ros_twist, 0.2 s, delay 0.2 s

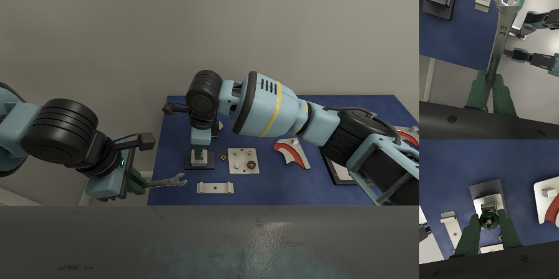R 423 34 86, 0 12 -99, 100 0 0, 27. L 278 160 143, 1 -21 -98, -100 -7 0, 12. Base. Head 0 54. Camera 114 0 551, 59 0 -81, 0 -100 0

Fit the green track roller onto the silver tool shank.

right_twist: {linear: {x: 0.000, y: 0.001, z: -0.005}, angular: {x: 0.00, y: 0.00, z: 0.00}}
right_gripper: {position: 0.021}
left_twist: {linear: {x: 0.000, y: 0.000, z: 0.000}, angular: {x: 0.00, y: 0.00, z: 0.00}}
left_gripper: {position: 0.000}
cmd_vel: {linear: {x: 0.000, y: 0.000}, angular: {z: 0.00}}
head: {pan: 0.00, tilt: 0.00}
